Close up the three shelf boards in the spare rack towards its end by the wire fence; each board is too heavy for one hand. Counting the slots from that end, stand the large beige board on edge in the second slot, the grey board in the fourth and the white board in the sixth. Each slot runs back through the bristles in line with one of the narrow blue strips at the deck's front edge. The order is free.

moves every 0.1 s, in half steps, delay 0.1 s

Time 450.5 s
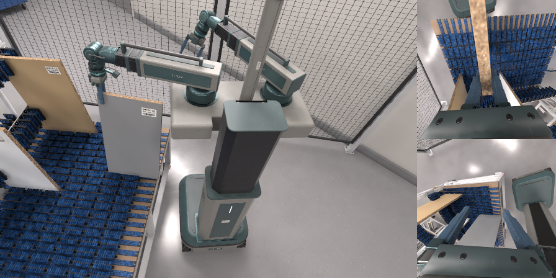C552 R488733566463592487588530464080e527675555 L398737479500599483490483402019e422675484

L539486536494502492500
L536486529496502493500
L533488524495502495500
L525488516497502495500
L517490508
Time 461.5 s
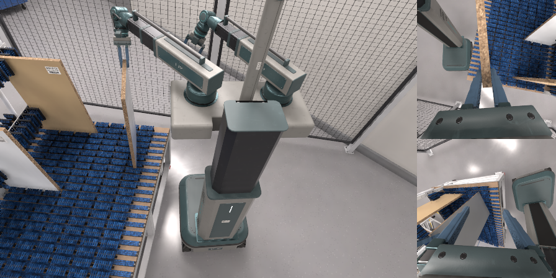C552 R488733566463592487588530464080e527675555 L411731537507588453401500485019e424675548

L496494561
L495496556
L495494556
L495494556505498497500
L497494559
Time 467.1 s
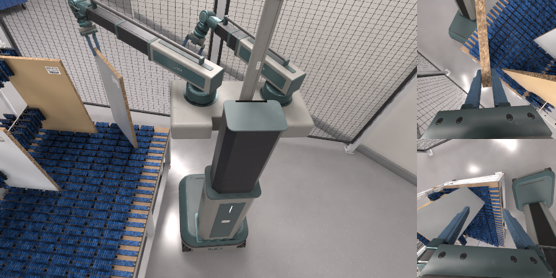C552 R488733566463592487588530464080e527675555 L368734556527592472424502435019e371675559

L455498465504480511500
L461496466502482511500
L468496470502486509500
L475494476500490508500
L484494480500492508500
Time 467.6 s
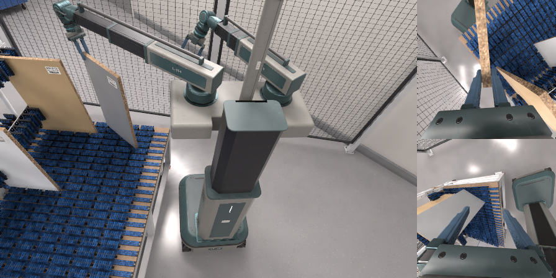C552 R488733566463592487588530464080e527675555 L357735549528594479436502423019e362675549

L491492488499496506500
L498492491
hold
hold
L500494498501500506500
L498496501503500507500
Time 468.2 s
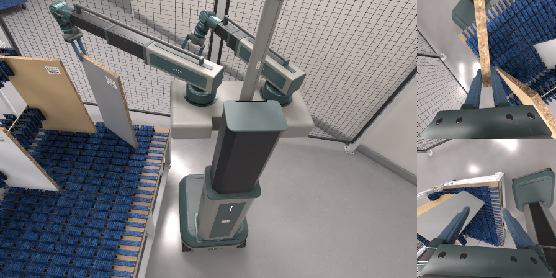C552 R488733566463592487588530464080e527675555 L356735548527594481438502422019e361675547

L495498505504500509500
L492498506506500512500
L493498504507502512500
L495502503508500510514
L500500502504500507507
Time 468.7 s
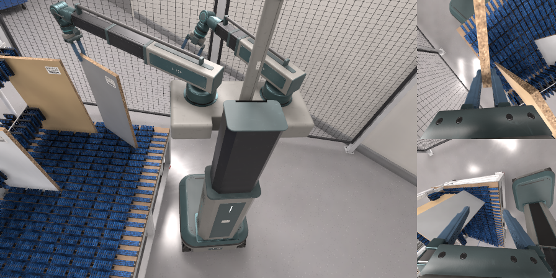C552 R488733566463592487588530464080e527675555 L354737550522597486438502421018e362675545

hold
L505496497
hold
hold
hold
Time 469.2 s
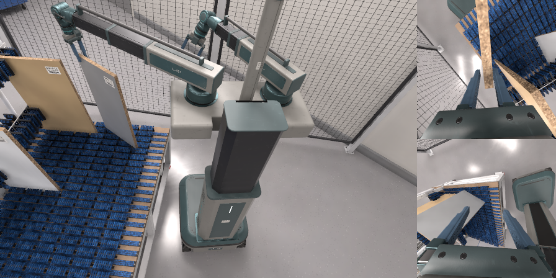C552 R488733566463592487588530464080e527676555 L353737549519597487438502421026e363676545

hold
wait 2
L502496499502500500500
L502500500505500505500
L500502500509500512500
L500502502513500515500
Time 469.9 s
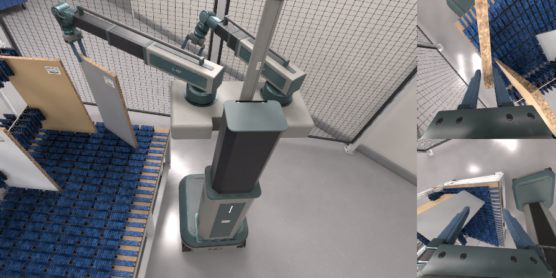C552 R488733566463592487588530464080e527676555 L353738550515598490438502421026e365676543

L498502501512500517500
L498500501514500518500
L500498502514500518500
L498496501514500518500
L498494501514500518500
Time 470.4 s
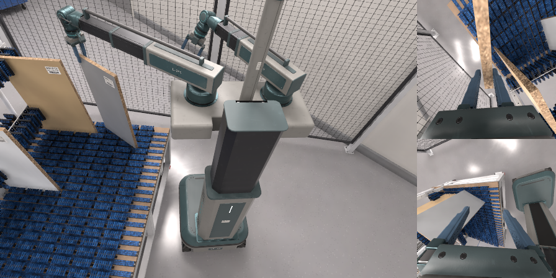C552 R488733566463592487588530464080e527676555 L352739551500600503438502422026e374676537

L498492501514500518500
L500492502512500517500
L500490502512500517500
L500488502511500515500
L500492500508500510500
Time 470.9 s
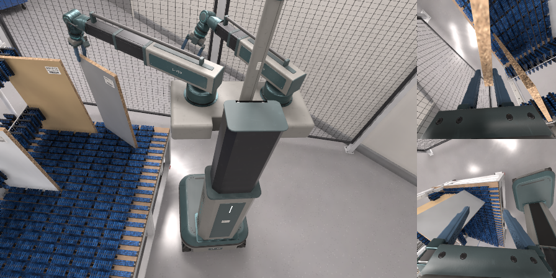C552 R488733566463592487588530464080e527676555 L351737552486598514438502422026e382676531

L500494500
hold
hold
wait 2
R502502499 L502502499
R502516499e500518500 L502514499e500518500
